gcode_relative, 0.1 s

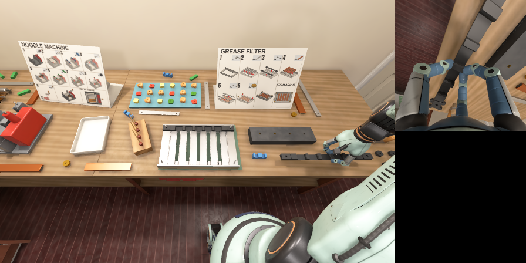R 318 -339 82, 0 0 -100, 100 -7 0, 15, tips 0 -22 146, 5 11 141, -6 11 141. Base. Head 0 57. Camera 38 210 696, 54 0 -84, 0 -100 0

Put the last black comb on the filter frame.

G91 G1 X-0.2 Y1.5 Z-0.1 A0.0 B0.0 C0.0 S15.6
M100 (middle) -1.1 -1.1 0.0
